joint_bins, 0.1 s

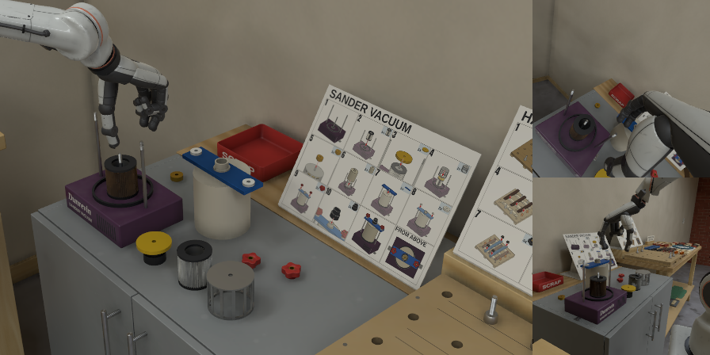R joints 46 -10 113 15 63 -77, 459 -257 262, -1 0 -100, 100 0 -1, 79, tips 21 16 177, 34 117 178, 9 117 178, -14 57 94, -30 55 84. Torso joints 435. Base. Camera -686 -1413 1114, 70 50 -51, 59 -81 1

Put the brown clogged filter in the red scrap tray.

119 127 135 131 118 133 148 128 128 128 128 128 128 128 128 128 128 128 128 128 128 128 128 128 128 128
